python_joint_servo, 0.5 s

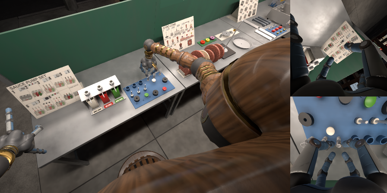R joints 51 59 -87 66 60 -80 -30, 756 -426 922, 0 0 -100, 68 74 0, 40, tips 0 -30 179, 30 0 179, 0 30 179, -30 0 179. L joints 100 77 -125 133 9 -46 -23, 570 439 1082, 75 2 -66, -3 100 0, 57, tips 0 39 179, 146 0 158, 0 -38 179, -145 0 158. Torso joints 545. Base. Camera 96 -32 1774, 45 -25 -86, -48 -88 0
right.servo_j([0.886, 1.035, -1.525, 1.160, 1.056, -1.399, -0.523])
right.gripper.move(0.040)
right.move_thumb(0.000, -0.030, 0.179)
right.move_index(0.030, 0.000, 0.179)
right.move_middle(0.000, 0.030, 0.179)
right.move_ring(-0.030, 0.000, 0.179)
left.servo_j([1.751, 1.336, -2.183, 2.324, 0.162, -0.801, -0.394])
left.gripper.move(0.057)
left.move_thumb(0.000, 0.039, 0.179)
left.move_index(0.146, 0.000, 0.158)
left.move_middle(0.000, -0.038, 0.179)
left.move_ring(-0.145, 0.000, 0.158)
torso.move(0.545)
base.move(0.000, 0.000, 0.000)

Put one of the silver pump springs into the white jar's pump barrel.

right.servo_j([0.862, 0.997, -1.524, 1.086, 1.033, -1.349, -0.549])
right.gripper.move(0.031)
right.move_thumb(0.000, -0.025, 0.179)
right.move_index(0.023, 0.000, 0.179)
right.move_middle(0.000, 0.024, 0.179)
right.move_ring(-0.024, 0.000, 0.178)
left.gripper.move(0.058)
left.move_middle(0.000, -0.039, 0.179)
left.move_ring(-0.146, 0.000, 0.158)
